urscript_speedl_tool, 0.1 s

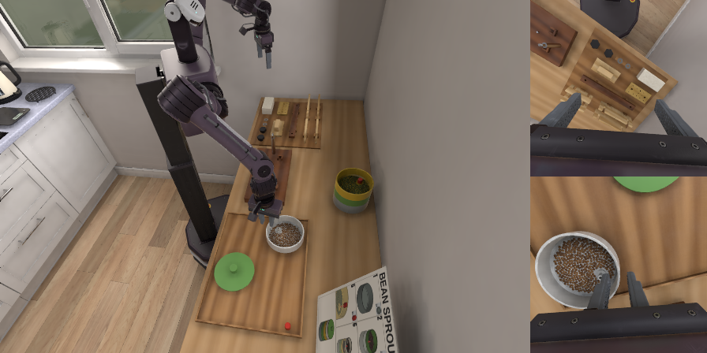R -51 878 590, 0 100 0, -94 0 35, 25. L -42 583 1263, 0 100 0, -33 0 95, 110. Base. Camera 956, -5 73 68, 100 7 0

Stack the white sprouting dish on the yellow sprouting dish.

speedl(in_tool([-0.008, -0.003, 0.049, 0.00, 0.00, 0.00]), a=5) # right
rq_move(198) # right
speedl(in_tool([0.000, 0.000, 0.000, 0.00, 0.00, 0.00]), a=5) # left
rq_move(0) # left
set_base([0.000, 0.000, 0.00])
